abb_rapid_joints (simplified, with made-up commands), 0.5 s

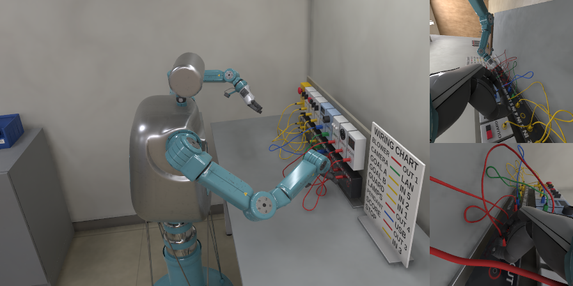R joints 55 18 -40 81 54 -55 -71, 654 -72 67, 67 0 -74, 0 100 0, 8, tips 18 31 107, 18 63 108, 6 43 74. L joints 75 100 -61 124 -57 44 90, 440 341 228, 67 0 -75, 0 100 0, 11, tips 17 -28 107, 17 -66 108, 6 -43 75. Torso joints 268. Base. Camera 130 -1368 921, 4 90 -44, 99 -9 -9
T_ROB_R: MoveAbsJ [54.9,18.2,-39.6,81.1,53.6,-55.5,-71.4], v10, fine, tool0;
T_ROB_R: g_MoveTo 7.5;
T_ROB_R: Set_thumb [17.8,30.7,106.6];
T_ROB_R: Set_index [17.7,63.2,107.9];
T_ROB_R: Set_middle [6.0,43.3,74.4];
T_ROB_L: MoveAbsJ [75.3,99.6,-61.1,124.5,-57.4,44.0,90.5], v10, fine, tool0;
T_ROB_L: g_MoveTo 11.3;
T_ROB_L: Set_thumb [17.1,-28.1,106.6];
T_ROB_L: Set_index [17.4,-65.8,107.7];
T_ROB_L: Set_middle [6.4,-43.1,74.5];
Set_torso [268.2];
Set_base [0.0,0.0,0.0];

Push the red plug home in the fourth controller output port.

T_ROB_R: MoveAbsJ [54.7,18.4,-39.6,81.0,53.8,-55.3,-71.7], v10, fine, tool0;
T_ROB_R: g_MoveTo 0.0;
T_ROB_R: Set_thumb [17.8,35.3,106.6];
T_ROB_R: Set_index [18.7,53.8,108.0];
T_ROB_R: Set_middle [6.3,43.3,74.3];
T_ROB_L: g_MoveTo 11.2;
T_ROB_L: Set_thumb [16.8,-27.5,106.8];
T_ROB_L: Set_index [16.9,-65.8,108.3];
T_ROB_L: Set_middle [6.4,-43.2,74.7];
Set_base [0.1,0.0,0.0];
